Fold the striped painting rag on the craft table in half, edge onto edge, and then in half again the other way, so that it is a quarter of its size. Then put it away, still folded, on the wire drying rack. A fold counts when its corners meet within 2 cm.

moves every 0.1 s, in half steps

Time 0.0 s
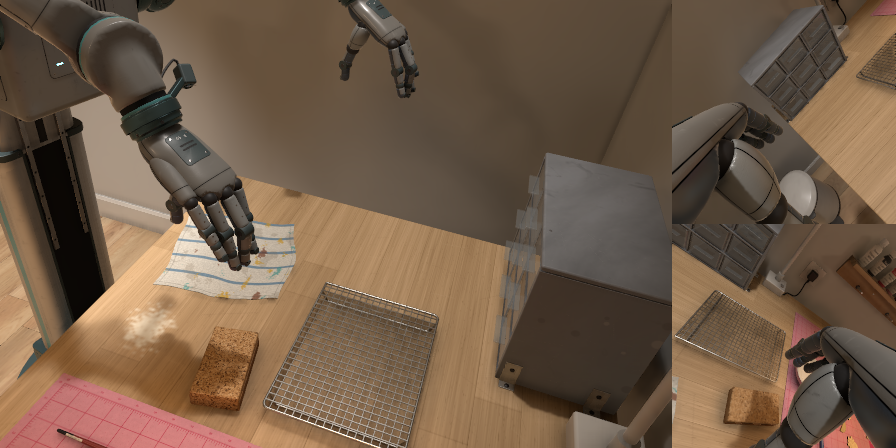C537 R472602377500600500585500448093t515490622i521603619m504605623r487605619l472601598e374512392 L524589471500600500414500551093t515510622i521397619m504395623r487394619l472398598e467534564

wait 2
Li501500500r500508502l500502501
Li502500500m501500500r500536501l501519507
Lm502500500r501558485l504543503
Li502500500r503562465l508561482
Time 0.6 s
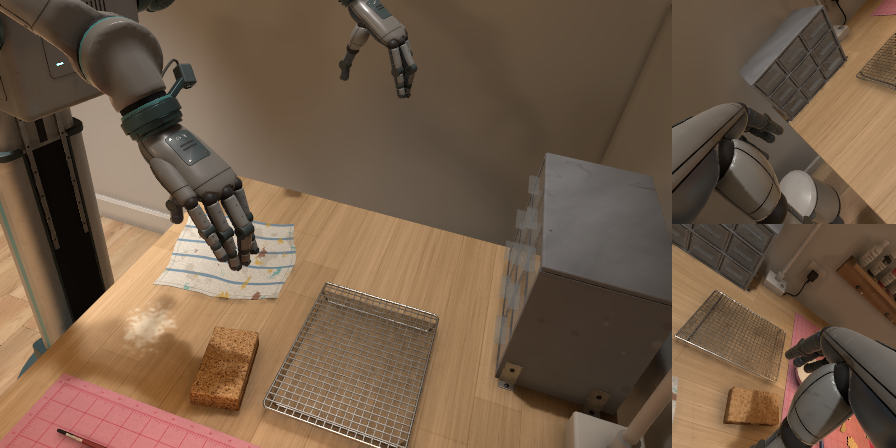C537 R472602377500600500585500448093t515490622i521603619m504605623r487605619l472601598e374512392 L524589471500600500414500551093t515510622i523397619m505395623r487427621l473417605e467534564

Lr504541461l509550468
Lr503518471l507528470
Lr501503488l503507486
Lr500501495
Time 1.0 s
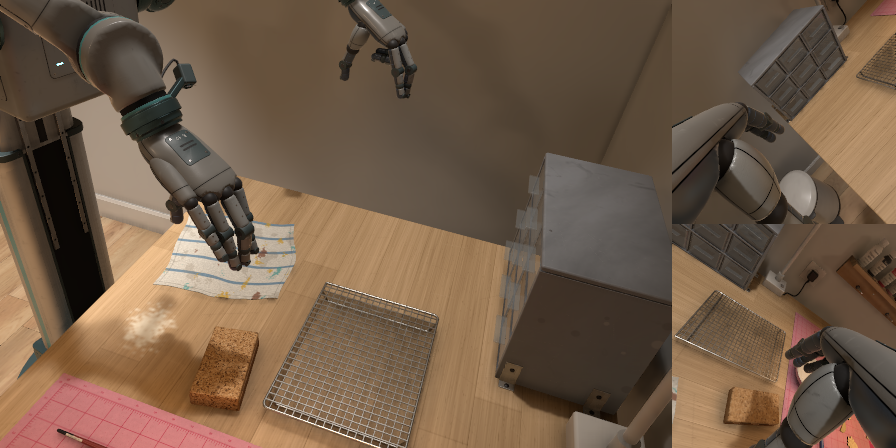C537 R472602377500600500585500448093t515490622i521603619m504605623r487605619l472601598e374512392 L524589471500600500414500551093t515510622i524397619m506395623r491468582l481467575e467534564

Ll501501498
Ri501500500r500493502l500498501 Lr500501497
Ri502500500m501500500r500464501l501481507 Ll501501497
Rm502500500r501441485l504457503
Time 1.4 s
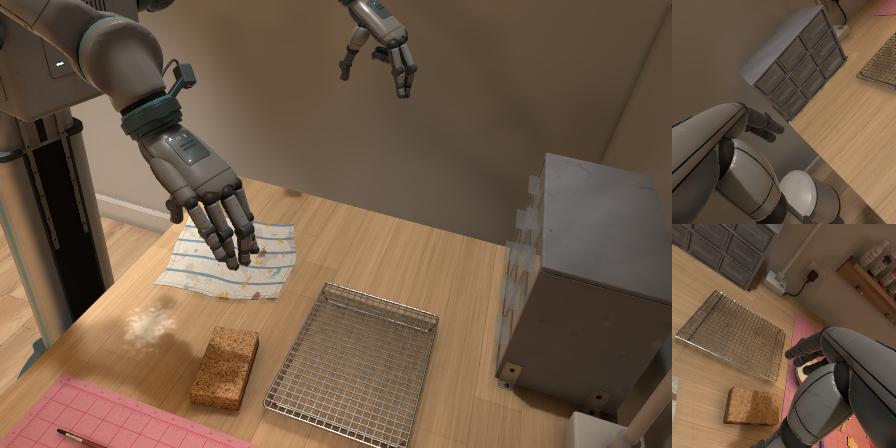C537 R472602377500600500585500448093t515490622i522603619m504605623r487602621l472600599e374512392 L524589471500600500414500551093t515510622i524397619m506395623r491468579l481468572e467534564

Ri502500500m502500500r503438464l509439482
Rr505460461l509450468
Rr503483471
Rl503492483
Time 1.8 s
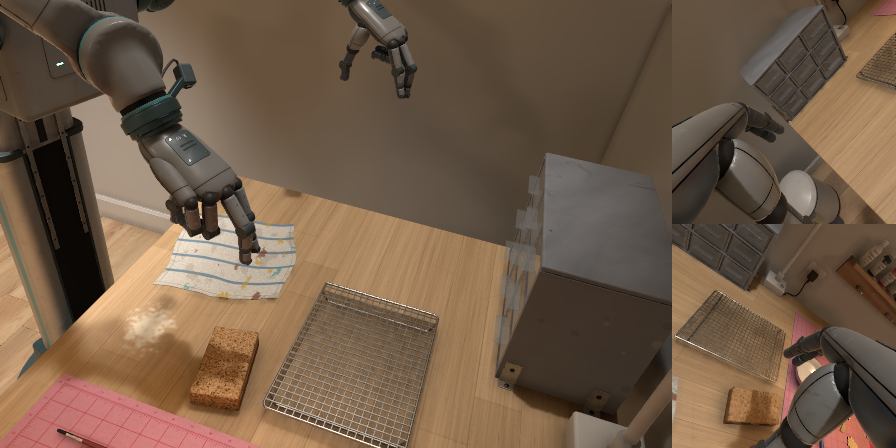C537 R472602377500600500585500448093t515490622i524603619m506605623r491533584l480534578e374512392 L524589471500600500414500551093t515510622i524397619m506395623r491468578l481468571e467534564

Rt500501500i500499500m500499500r500498494 Lt500499500i500501500m500501500
R499510510500494500500t500512500i500490503m500488500l501499497 L482514490500496500500t500488500i500510503m500512500
R496526524500486500500 L449536475499490501500
R493540533501482499500t500511500m500489500r500500499l501500499 L431552465499486501500t500489500m500512500
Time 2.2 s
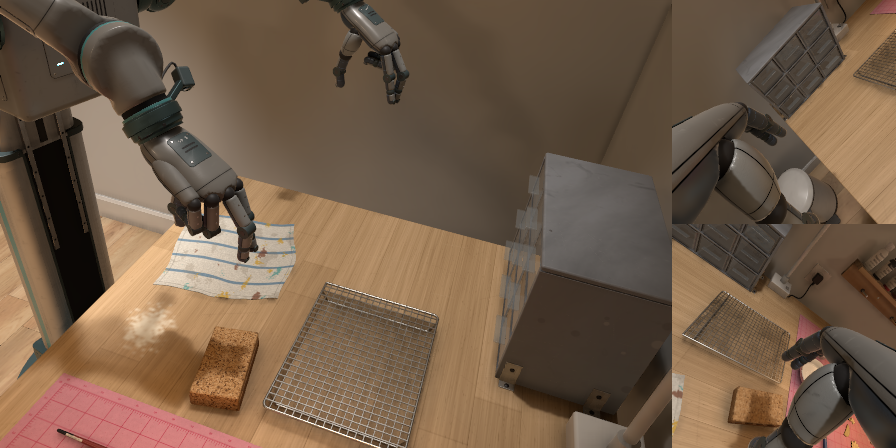C537 R471604380500600500588500452082t515499622i524596621m506596623r491531579l481532571e374512392 L519592469499600500412500548082t515501622i524404621m506404623r491468578l481468571e467532562

R493542533503480500500t500512500i500490502m500489500 L426556464500484500500t500488500i500510502m500511500e503470463
R493542533503480500500t500511500i500488501m500488500 L428558465500484500500t500489500i500512501m500512500e507472453
R496542533501482499500t500510500i500488501m500489500 L429558464499484501500t500490500i500512501m500510500e508470443
R494542531501482499500t500507500i500496500m500495500 L432556466499486501500t500493500i500504500m500505500e508472435
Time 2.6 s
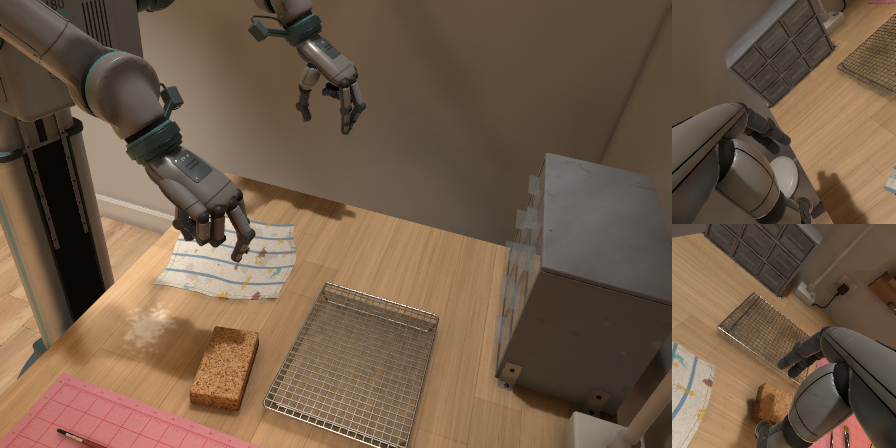C537 R470614387500600501594500465057t515511622i524583623m506583623r491531578l481532571e377514391 L504604461500600499407500537057t515489622i524417623m506417623r491468578l481468571e468525552

R494542531503482500500i500497500m500497500 L433556468497486500500i500503500m500503500e508474426
R494542531503482500500t500499500m500496499r500500499 L436556468497486500500t500501500m500504499r500500499l501500499e508480421
R496542527501482499500t501515497i499488499m500487497r500499496l501499497 L440558469499486501500t501484497i499512499m500513497r500501496l501500497e508486415
R497540525501484499500t500502499i500499500m500497499r500500499l501500500 L443558472499486501500t500498499i500501500m500503499r500500499l501500500e507494414
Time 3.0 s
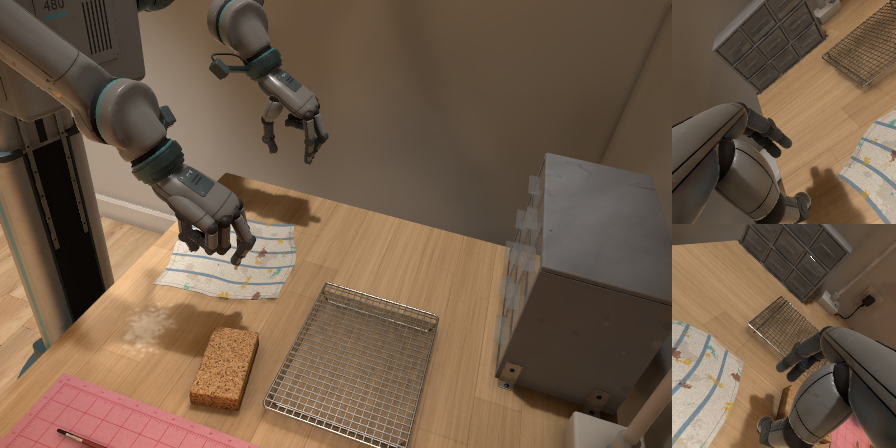C537 R469623393500600502598500479047t515516622i524579623m506577622r491531578l481532570e380519387 L490617454500600498404500528047t515484622i524421623m506423622r491469577l481468570e470521535

R497540525501486499500t501520495i499491499m500492498r500499497l501500498 L448556473499488501500t501480495i499509499m500508498r500501497l501500498
R496540524501486499500t499493501i500505500m500507502r500501502l501501502 L450554476499488501500t499508501i500495500m500493502r500500502l501499502
R496538521501486499500 L455550478499490501500
R496536518500488500500 L459550479499490501500
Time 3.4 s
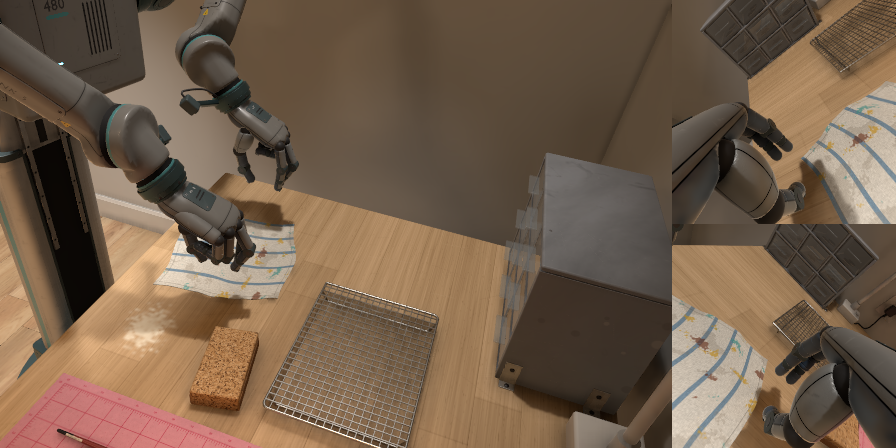C537 R469631398501600503599500488036t515524621i523576623m506575622r492531577l482532570e381527380 L480627449499600497402500520036t515476621i523424623m506425622r491469577l482468569e470521516

R497534517500488500500 L463548480499490499500l500500501e501522431
R499532516503490500500 L469544483499492499500e501524439
R499530513503492500500 L473542487499494501500
R499524510500494500500 L480530492499496501500
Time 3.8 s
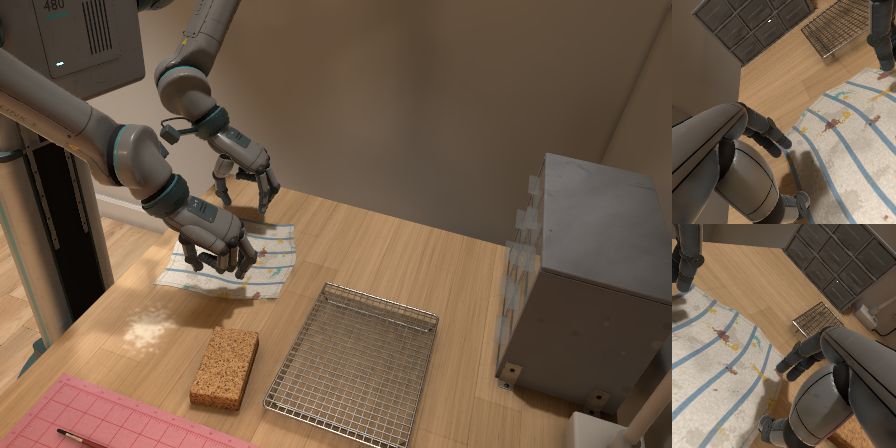C537 R468639402500600504600500497049t515516622i523580623m506580623r492532579l482532571e383533377 L472639444500600496401500513049t515485622i523420623m506421623r491469579l481468571e470526502

L492514497500498500500
hold
hold
hold
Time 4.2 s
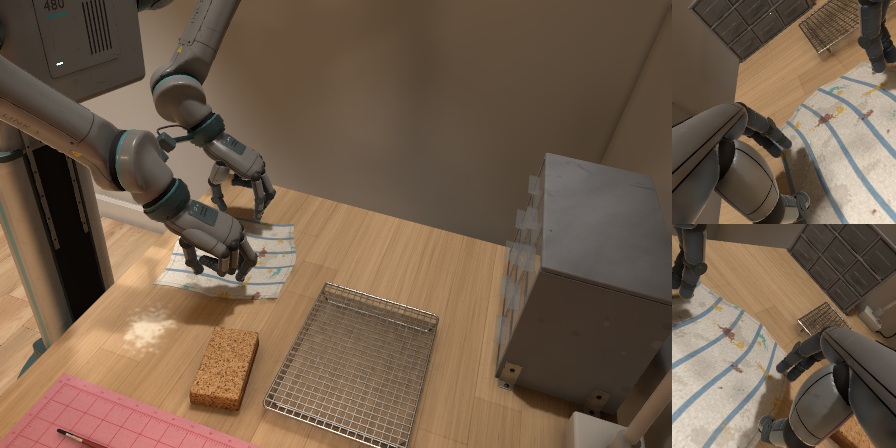C537 R468640402500600503600500498049t515516622i523580623m506580623r492532579l482532571e384535376 L471640444500600496401500512049t515485622i523420623m506421623r491469579l481468571e470527500

hold
R499504499 L499502499
R496514496 L496512501
R493526496501500499500 L494522503
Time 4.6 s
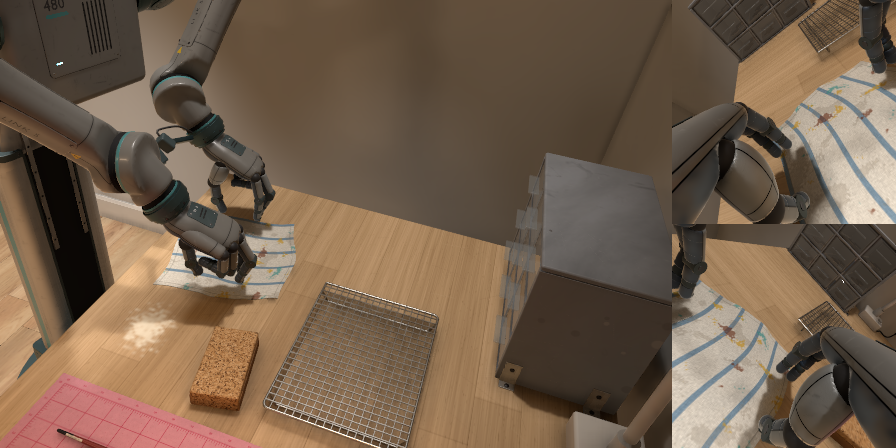C537 R467642402500600503600500498049t515516622i523580623m506580623r492532579l482532571e383536375 L470641444500600496401500512049t515485622i523420623m506421623r491469579l481468571e470528499

R493528496 L496524501
R496524496 L497520500
R499516499 L497514500
R499512501 L499510501
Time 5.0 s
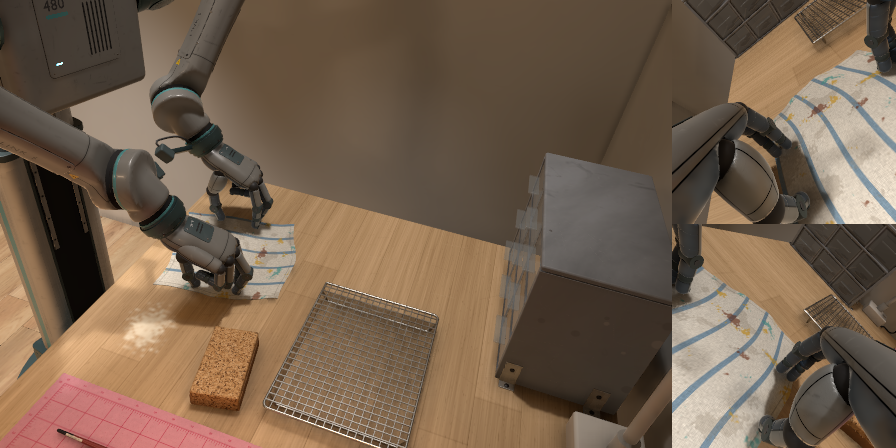C537 R466646401500600504600500498049t515515622i523580623m506580623r492532579l482532571e382542372 L470645444500600496401500512049t515485622i523420623m506421623r491469579l481468571e470530496

R499510501 L500508500
R499510501 L500508500
L500508500
Rm501501500 L501508499
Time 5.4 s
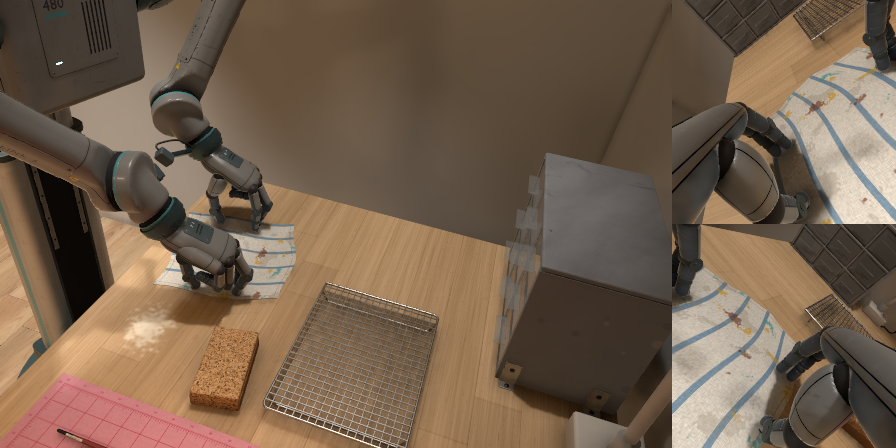C537 R466647402501600504600499498049t514516622i523580623m506580623r492532579l482532571e382543372 L469647444500600496401501512049t515485622i523420623m506421623r491469579l481468571e470531495

R500510500t501499500 L500510500
Lt501500500m501499500
L500508500
Rt502499501m500501500
hold
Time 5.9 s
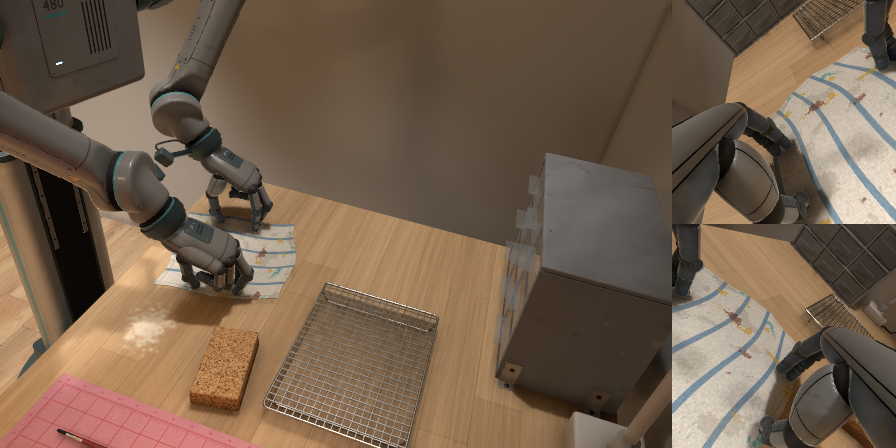C537 R466647402501600503600499498050t514515622i523580623m506580623r492532579l482532571e383543372 L469647444500600496401500512049t515485622i523420623m506420623r491469579l481468571e470531495

hold
Rt502501500i500497500m500499500 Lt501498500i500503500m500502500
R500510500501500501500t501511500i500488500m500489500 Lt501489500i500512500m500512500
Ri500488500 Li500512500
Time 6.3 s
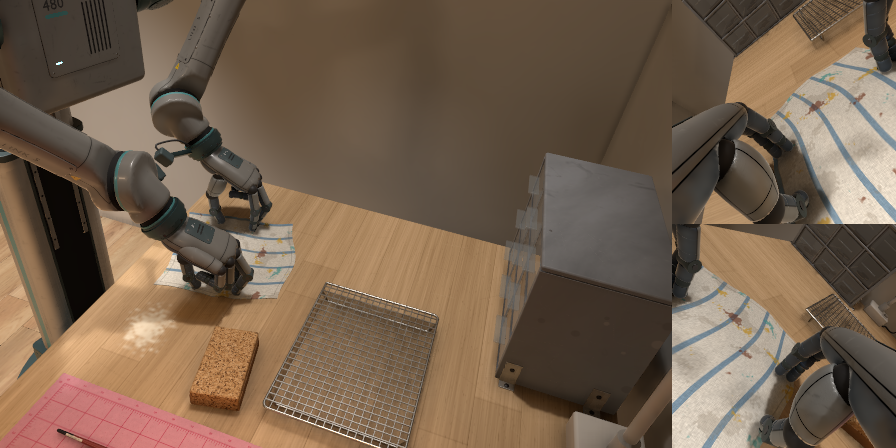C537 R466647402500600504600500498041t515518622i524573623m507576623r492532579l482532571e383542372 L469647444500600496401500512040t515481622i524427623m506425623r491469579l481468571e470531495

Ri500488500m500489500 Li500512500m500512500
Rt500507500i500495500m500490500 Lt500494500i500505500m500507500
Rt500509500i500495500m500496500 Lt500492500i500505500
Rt500509500m500496500 Lt500492500m500504500
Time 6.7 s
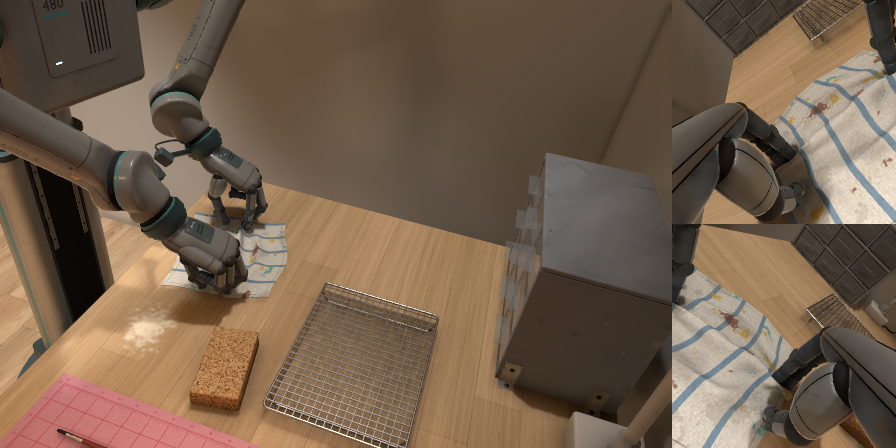C537 R466647402500600504600500498023t515527622i524564623m507565622r492532579l482532571e383542372 L469647444500600496401500512023t515473622i524436623m507434623r491469579l481468571e470531495

Rt500502499i500497500r500499499 Lt500496499i500505499m500503499r500500498l501500499
Rt501508497i499493498m500494498r500499496l501499497 Lt501490497i499509498m499508498r500501496l501501497
Rt502514495i499489497m499490497l501499496 Lt501485494i499511497m499510497l502501496
R499508499t502515495r500499496l502499496 Lr500501496l502501496
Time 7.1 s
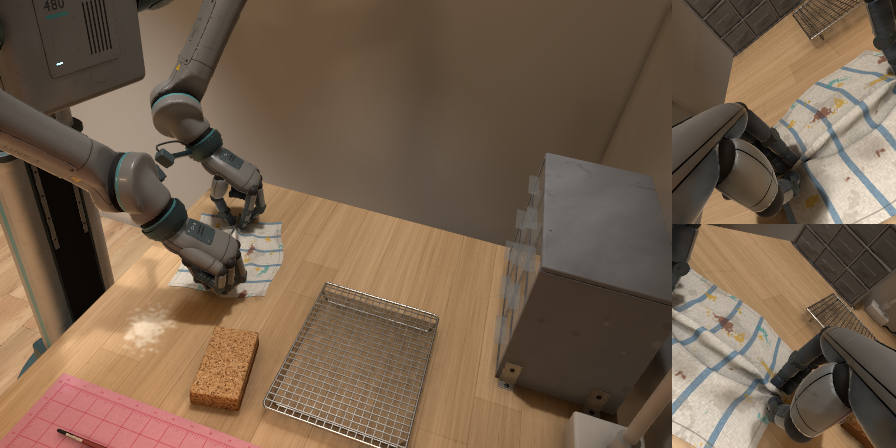C537 R467648402500600504600500498004t516537619i523555621m506557620r492531576l482532568e383543372 L469648444500600496401500512001t516461618i523446621m506444620r492470576l482469567e470531495

Rr500499496l502499496 Lt501491497i499505499r500501496l502500496
Ri499497499m500497500r500499496l502500496 Li499504499m500503500r500501496l502500496
Ri499496499r500499496l501499496 Lr500501496l501501496
Rr500499496l501499496 Lt500496499m500503500r500501496l501501496
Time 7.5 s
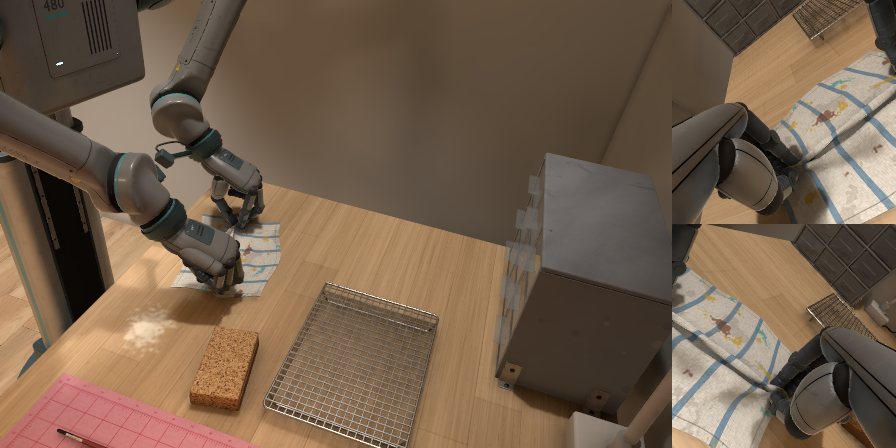C537 R466648402500600504600500498000t517540618i523555621m506555620r492530572l483531563e383543372 L469648444500600496401500512000t516460618i522446621m506446620r492471572l484469562e470532495

Rt500503500m500499500r500499496l501499496 Lt500498501i500503499m500502501r500501496l500501496
Rt499500501i500498500m500500501r500499496 Lt500500501i500502499m500501501r500501496
Rt499499502r500499496 Lt499501501m500500501r500500496l500499499
Rt500503500i500496499m500498501r500500496l500501499 L500504500t500497499i500503499m500502500l500499501
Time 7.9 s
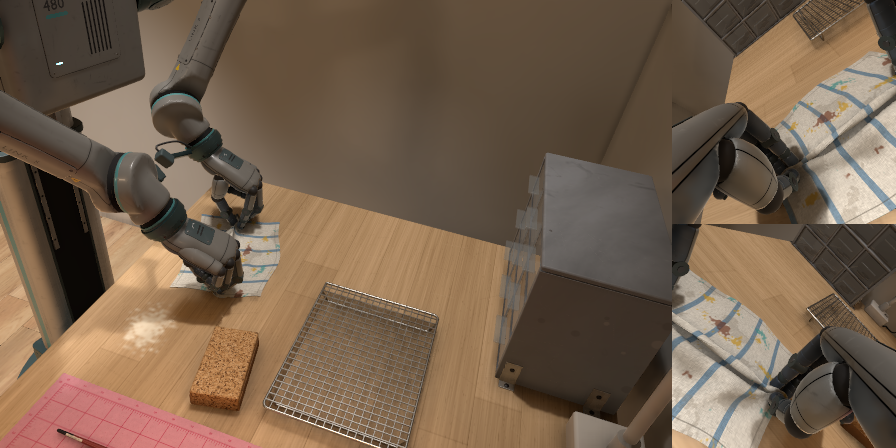C537 R466648402500600504600500498000t516539619i523554621m506554620r492529568l484530559e383543372 L469648444500600496401501512000t516461620i523447620m506447621r492472568l483470559e470531495

R499506501t501510496i499492497m500494498 Lt501491496i499506498m500504498
R500506503t501512495r500500497l500501499 L500504497t501488496i499507498m500505498r500500497l501500500
Ri499492497m500494498r500500497 Lm500505498l501500499
R500496500r500500497 L501496499t501488495i499507497r500500497
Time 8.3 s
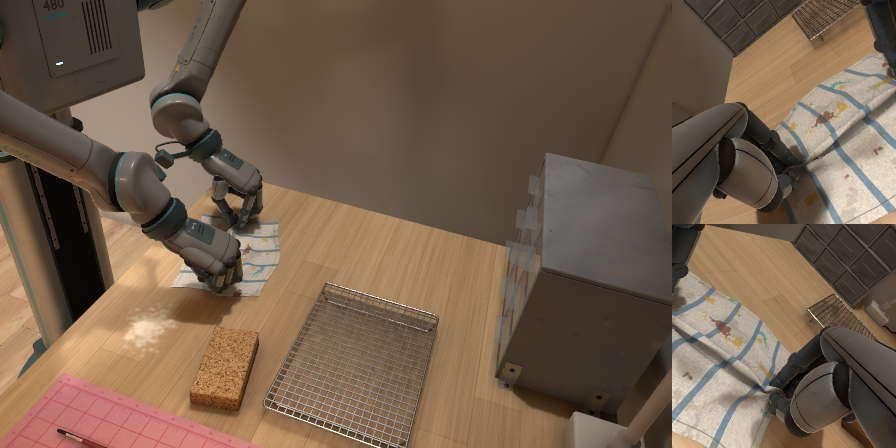C537 R467648402500600504600500498000t517540619i524553621m506552620r492529565l483531557e383543372 L469647444500600496401500512000t516460620i523448621m506448621r492471566l483469558e470532495

R506480500 L506478500t501487495i498508497m500506498r500500497l500500499
R514464500t501512495m499495498 L514462500
R523452500t501513495i497492497m499494498 L523452500i498508497r500500497
R530450498499500499500 L530450498500498497500m499506497e500476540
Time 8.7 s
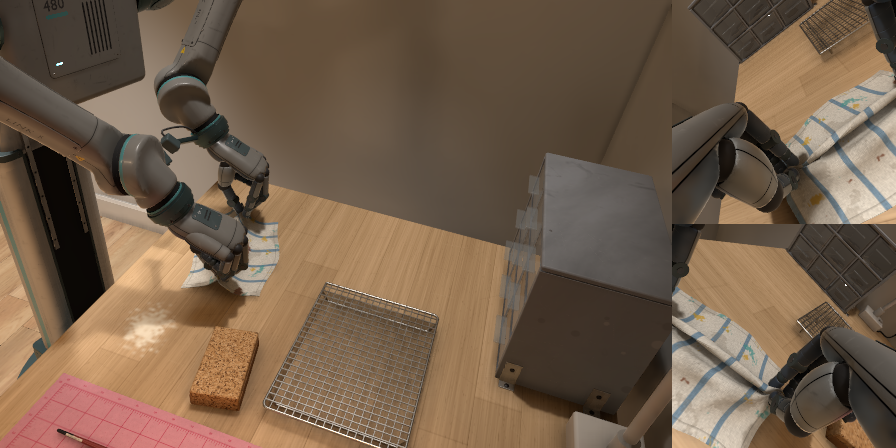C537 R470639402500600504600500498000t517540620i524553621m506551621r492529565l483531557e385536376 L473639444500600496401500512000t516460620i523448620m507448621r492472564l483469557e469527500

R540454497 L540454497t501487495i498509497
R547460496499500496500t501513495 L548460497501500496500m499507497
R554464497500500494500 L554464497500500494500t501486494
R554470497500500494500 L555468495499500493500
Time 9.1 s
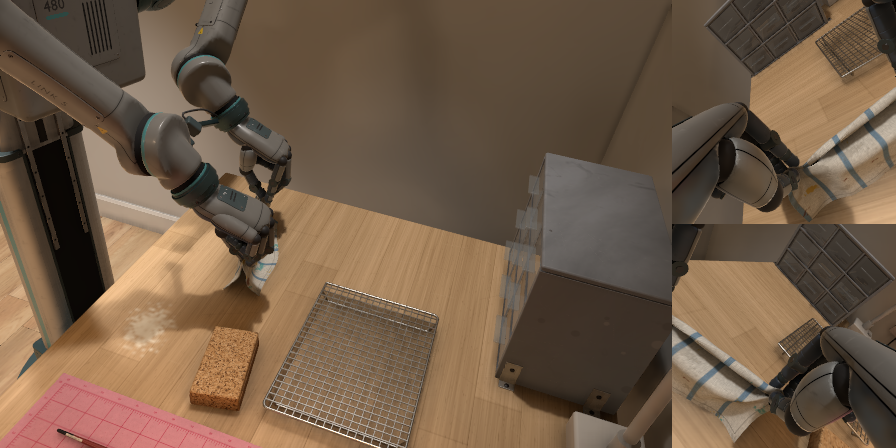C537 R481631401504600504600496498000t516540620i523553621m506551621r492529565l483531557e391527385 L484630443504600496401504511000t516460620i523448620m506449622r492472564l483469557e470523508

R555476495500500494500 L557474494
R554482497500500494500 L554480497499500496500e511504523
R552486496500500494500r499500498e548482559 L554484497499500493500e511506520
R541490498 L541490498
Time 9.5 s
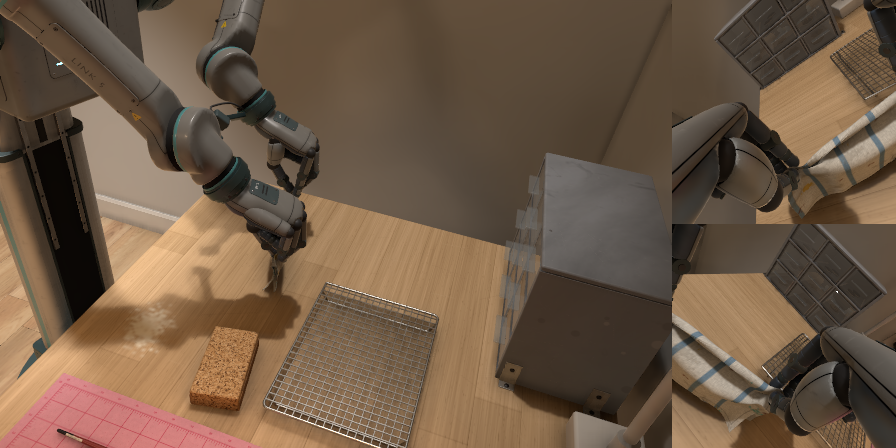C537 R492627400507600504600493498000t516540620i523553621m506551621r492529565l483531557e401522396 L495626442507600496401508511000t516460620i523448620m506449622r492472564l483469557e471523513

R521494498 L520496500
L506498500
hold
L499500499
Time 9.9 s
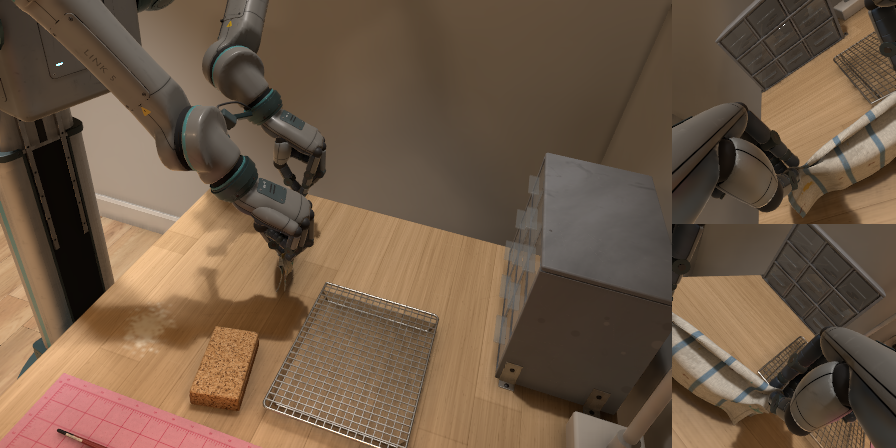C537 R494626400508600504600492498000t516540620i523553621m506551621r492529565l483531557e404521401 L497626442508600496401508511000t516460620i523448620m506449622r492472564l483469557e472524514

R501500501499500499500
Rl501500500
hold
R499500499
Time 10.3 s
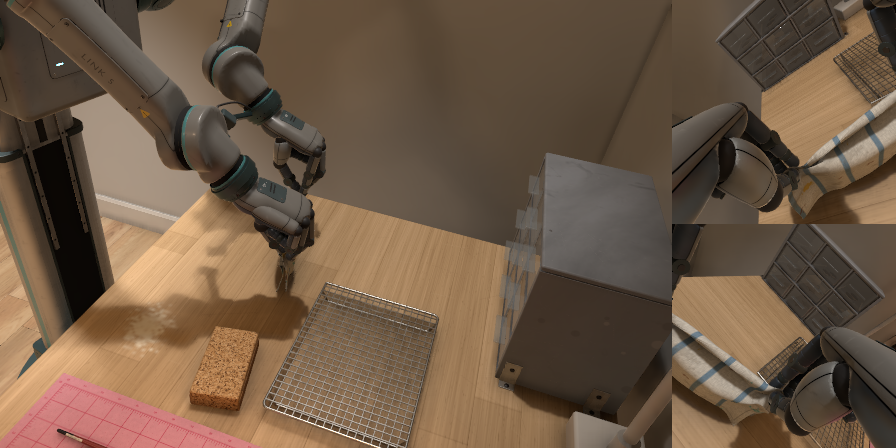C537 R494626400508600503600492498000t516540620i523553621m506551621r492529564l483531556e403522398 L497626442508600495401508511000t516460620i523448620m506449622r492472564l483469557e472524514

hold
hold
hold
R492522528506494500500e476548428 L493506499500500494500
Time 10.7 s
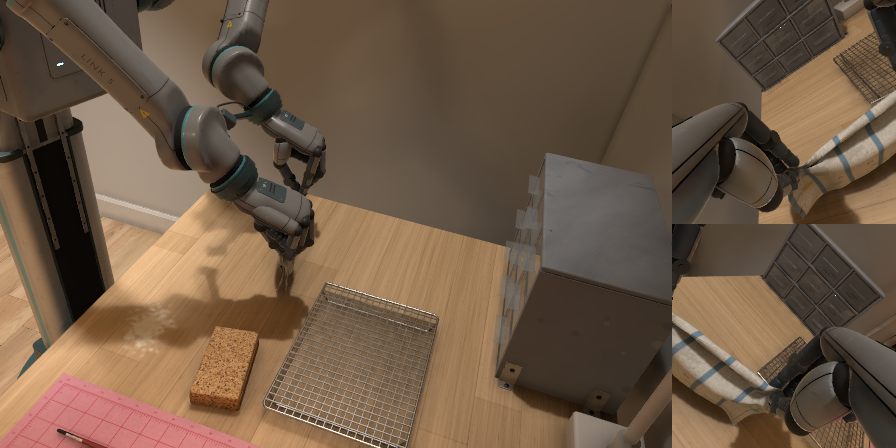C537 R494627401509600503600491499000t516540620i523553621m506551621r492529564l483531556e403522398 L497626442508600495401509511000t516460620i523448620m506449622r492472564l483469557e472524514

R489522528504494493500e436604360 L486510500499500490500
R486500483497502486500e410620363 L483512497500500489500
R486490466496506484500e427586417 L482512499500500489500
R486500489499504487500e455552458 L484510504499500490500
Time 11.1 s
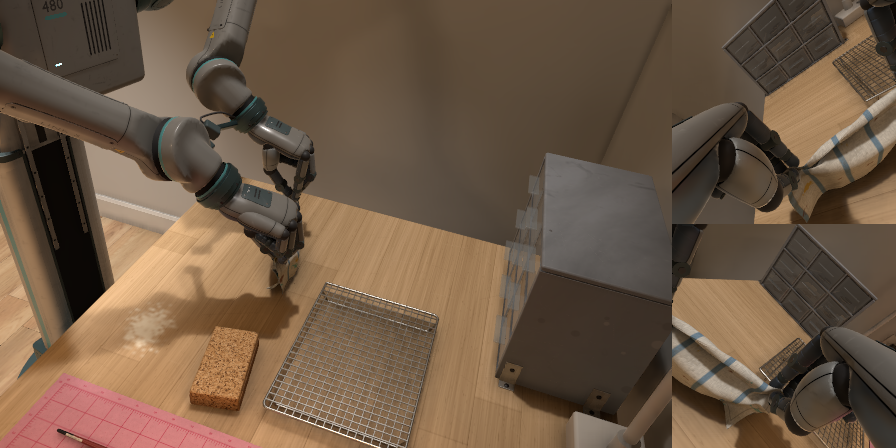C537 R490629400516599503599484498000t516540620i523554621m506551621r492529564l483531556e388542374 L493628442517598495402517511000t516460620i523448620m506449622r492472564l483469557e470523508

R480512506501502484500e457554466 L479514507499500487500
R468522507501500479500 L465526504498502482500e511532466
R462524499500500477500 L452530495497504480500e568598503
R469518497500500483500 L459520490496502484500e603662552
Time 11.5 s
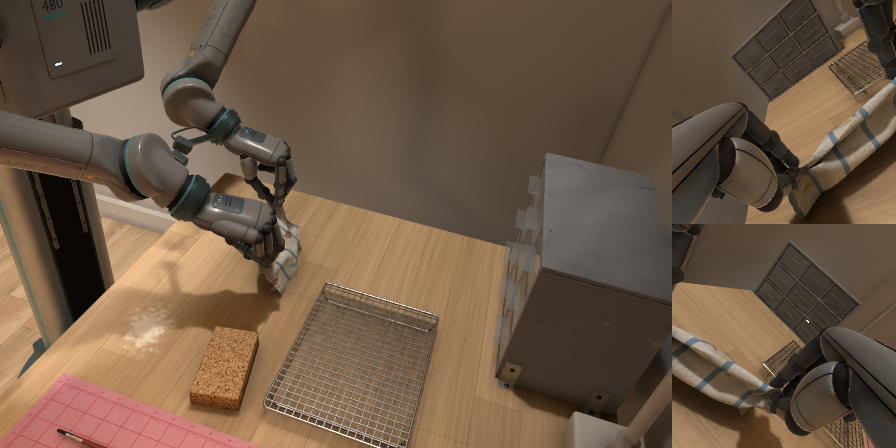C537 R484633400530595502595470498000t516540620i523554621m506551621r492529564l483531556e377556367 L485633441528596493405529513000t516460620i523448620m506449622r492472564l483469557e475532504

R480514503500500489500 L480512500496500490500e589690577
R484512507500500492500 L492510509497498492500e554686573
R480512503501500493500 L489510506499498490500e521664555
R479512499501500493500 L486512503499500490500e499640541
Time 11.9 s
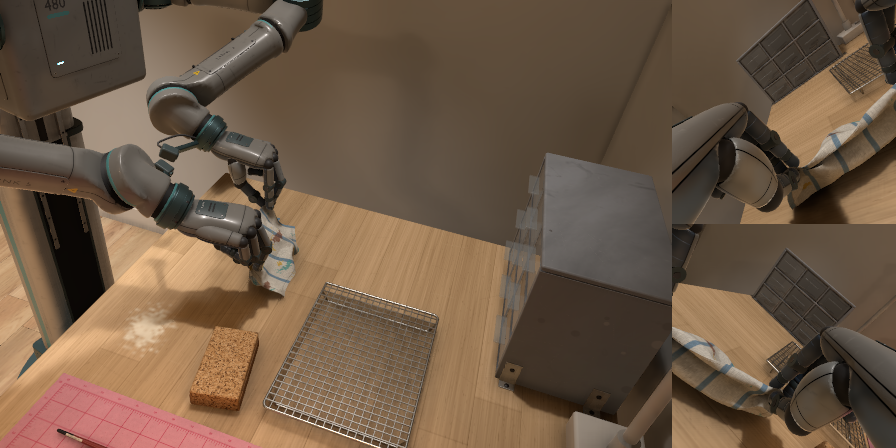C537 R480635401536593503593464498000t516540620i523554621m506551621r492529564l483531556e370564365 L482635442534594492407535512000t516460620i523448620m506449622r492472564l483469557e488570518

R479512499501500493500 L484514501497500492500e486620531
R480512503500500494500e466536497 L484514504499498493500e479602521
R480514506500500494500e458554500 L483514506499498493500e475588514
R477516503500500492500e452568506 L480514503499500493500e472576511
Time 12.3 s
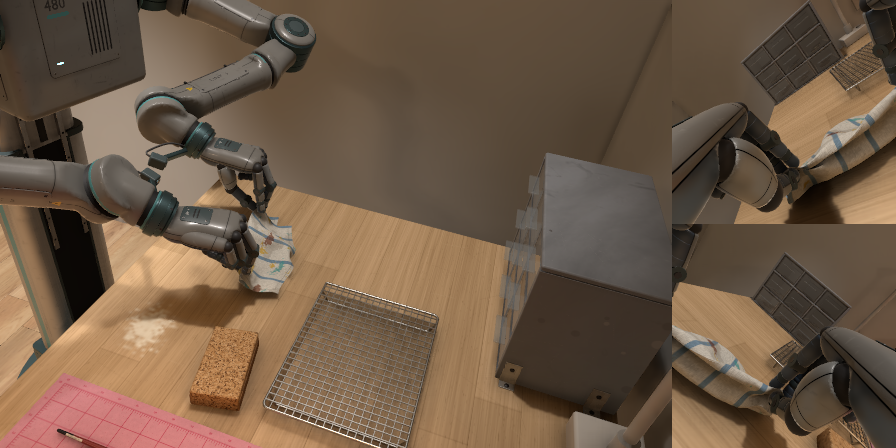C537 R477638402539592502592461498000t516540620i523554621m506551621r492529564l483531556e363572364 L479638443538592491409539511000t516460620i523449620m506449622r492472564l483469557e484593523

R477514500500500492500e448572510 L479516502499500493500e472566509
R477516500500500494500e448570516 L477518503499500493500e470560504
R477518500501500496500e449564520 L477518503500500494500e470552504
R476518502501500496500e451560524 L476518502500500494500e472546503
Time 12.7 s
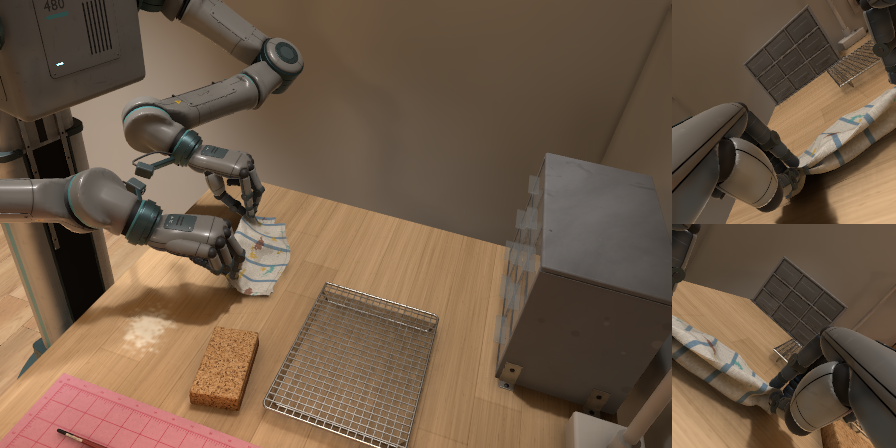C537 R471642402544590503590456498000t516540620i523554621m506551621r492529564l483531556e352587367 L474641444543590491411544511000t516460620i523449620m506449622r492472564l483469557e478606524

R473520499500500494500e449556529 L473520502e469546503
R469522497e448554533 L469522503e466546503
R472520497e456540530 L473520502500500497500e472536503
R484512499 Le484518499
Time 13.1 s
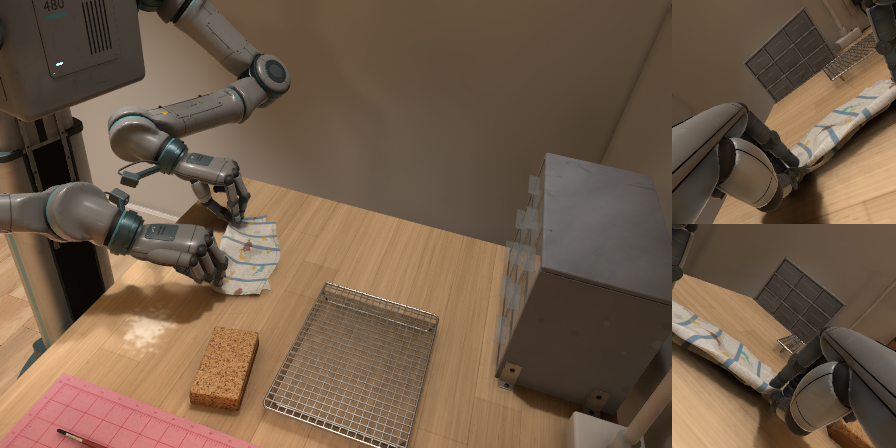C537 R465646402545589503589455499000t516540620i523554621m506551621r492529564l483531556e341597374 L468645444545589491412546511000t516460620i523449620m506449622r492472564l483469557e471615525

L497504500
R500502500500502500500
hold
hold
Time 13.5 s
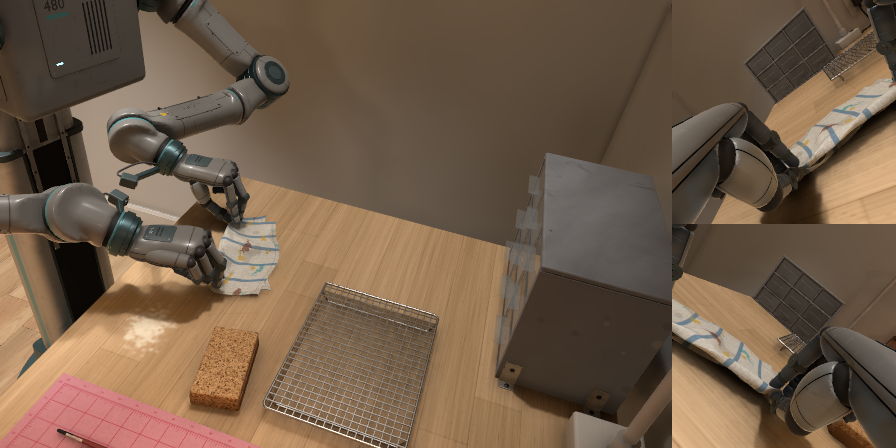C537 R465646402546589502589454498000t516540620i523554621m506551621r492529564l483531556e340598374 L468646444545589491412546511000t516460620i523449620m506449622r492472564l483469557e470616525

hold
R501498499t501510496i499494498m500498498r500501500l500500502 L500498500t501488495i499506498m499504498r499500500l500500502
R500496500t500496500i501506501m500510501r500501504l500500505 L500496500t500501499i500494501m500492500r499500503l500499504
R499496501t499480502i501519502m500522502r500501506l500501511 L499496501t499515501i501480503m500480501r499498510l500499511e492510506
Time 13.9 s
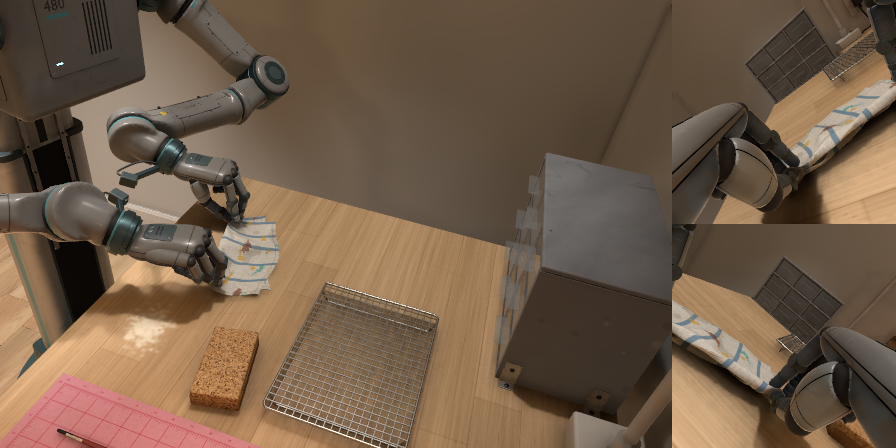C537 R465645402546589502589454498001t516540620i524556621m506555622r492529567l483531559e340598374 L468645444545589491412546511000t516461620i524446621m506446622r492472566l482469559e470616525

R499494501t499475502i501523502m500527502r499502512l500501508 L499494501t499520502i500477503m500478501l500499508e487512507
R497492500t499478502i500521501m500521501 L499492501t499519502i500480501m500482501r500499505e489512506
R496488499l500501502 L497488500i499491499r500499503l500499502e490512504
R489472497500498500500l500501505 L492474500499506501500t500504500r500499503l500499502e492508506
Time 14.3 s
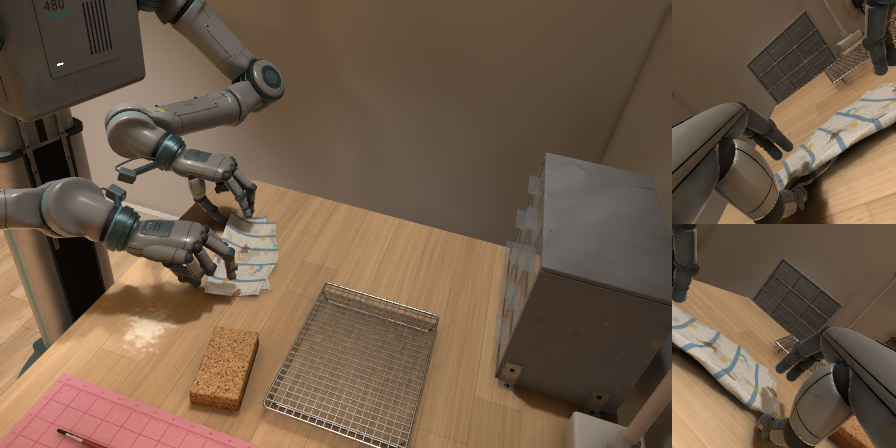C537 R464643402545589502589455498049t515515622i524579623m506580623r491531577l482532566e340596374 L467643444544589491412545512041t515480622i524424623m506424623r492470575l482468566e468618526

R480456494499496501500t500499500 L489460500500512506500l500499502e501496510
R477454492499494504500 L496460496503522508500r500499503l500499505e535460510
R482460487500492506500 L503468492503532511500l500500504
R487468485500490506500 L511476489504536513500r500500501
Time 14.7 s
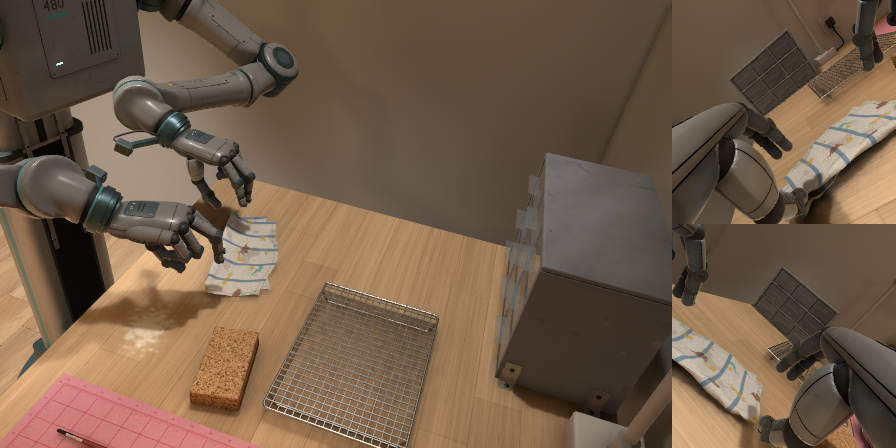C537 R460634400543590504590457503050t515515622i524580623m506581623r491531578l482532569e337585371 L466635443536592484413539529042t515481622i523424622m506424623r491468578l482468570e475610529

R491474486500490506500 L516484490507534513500
R490480487499490504500 L517490489507534513500
R491482486499490504500 L518492487507536513500
R493486484500490506500 L520494486507536513500
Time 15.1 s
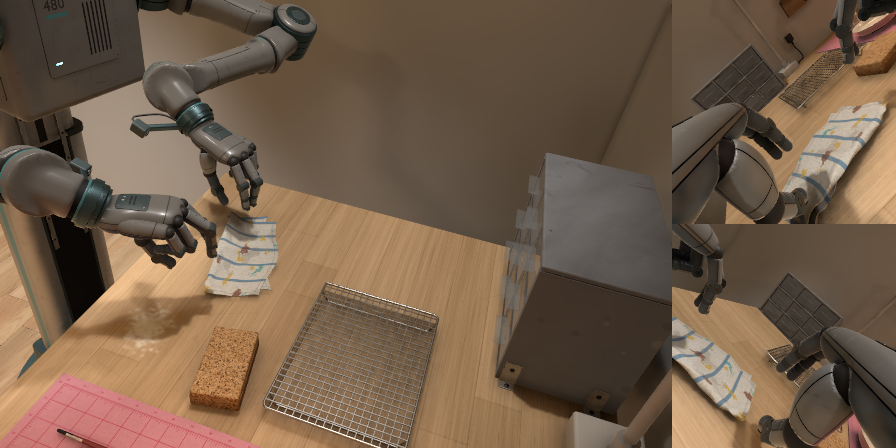C537 R458629397539592506591460510050t515515622i524580623m506581623r491531578l482532569e335578370 L470633440523596482420529552042t515481622i523424622m506424623r491469579l482468570e484591535

R494488483500490506500 L520496486506536511500
R494490483499490507500 L520498486507538510500e500464542
R493490484497490506500 L520500486509538508500
R493492482497490506500 L521502484507536507500
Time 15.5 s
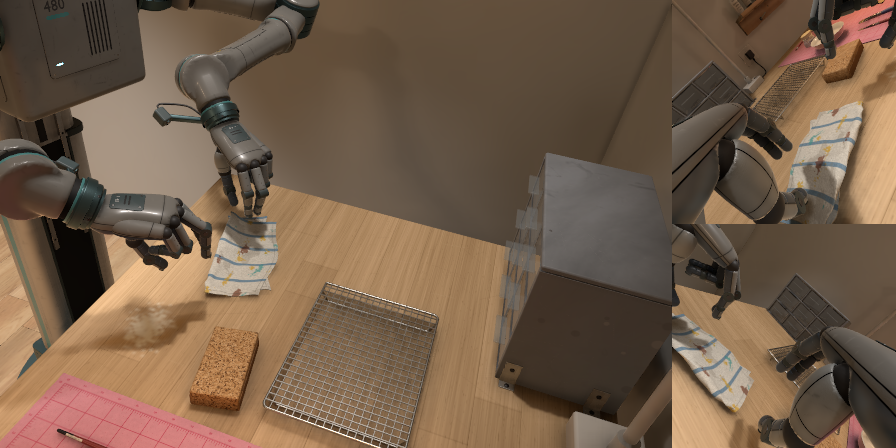C537 R456627394535593508592464516050t515515622i524580623m506581623r491531578l482532569e334575370 L473633437513598483434521572042t515481622i523424622m506424623r491469579l482468570e485583544

R493494482499488507500 L523504486507536507500
R493494482499486507500 L523506486507536504500
R493496482497486506500 L521506484507536504500
R493496479497488506500 L521506484507538504500
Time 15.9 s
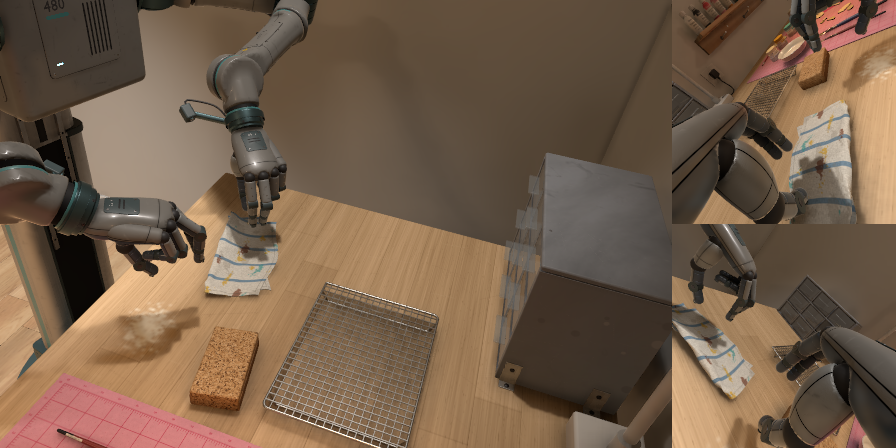C537 R454626389529595509591469527050t515515622i524580623m506581623r491531578l482532569e334574370 L477634433504599487458513590042t515481622i523424622m506424623r491469579l482468570e485578546

R491498480499488507500 L521506484508538503500
R491498480497486508500 L518508484507536501500e504492487
R493498479496486507500 L520510483507536501500
R493500479496486507500 L521510484506536500500
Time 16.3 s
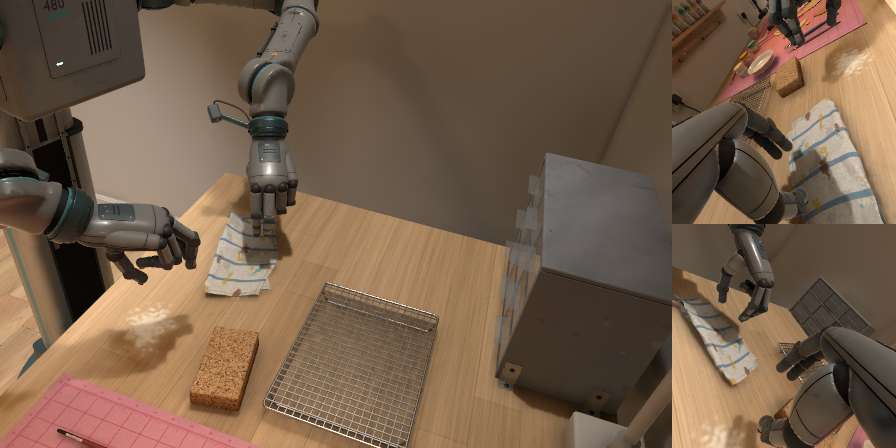C537 R453625385524597510590474535050t515515622i524580623m506581623r491531578l482532569e335574370 L481636431500600492481508598042t515481622i523424622m506424623r491469579l482468570e486575543

R493500479497486506500 L518508484506538500500
R491500480497486506500 L518508484507538499500
R490500479496486507500 L518512484507538499500
R491502477496486507500e513500496 L518512484506538497500e504518467
